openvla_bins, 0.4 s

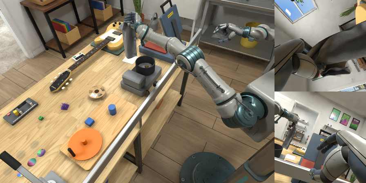R 499 -341 1104, -68 36 64, -57 -81 -15, 50, tips 15 15 122, 24 80 123, 7 80 123, -9 31 78, -18 32 70. L -65 -436 1117, -84 -26 48, -48 77 -42, 0, tips 19 -50 120, 23 -63 123, 4 -46 123, -13 -50 120, -28 -65 107. Camera 1782, -4 -66 -75

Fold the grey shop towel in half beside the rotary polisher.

128 128 128 128 128 128 136 128 128 128 128 128 128 128 128 128 128 128 128 128 128 128 128 128 128 128 128 128 0 128 128 128 128 128 128 128 128 128 128 128 128 128 128 128
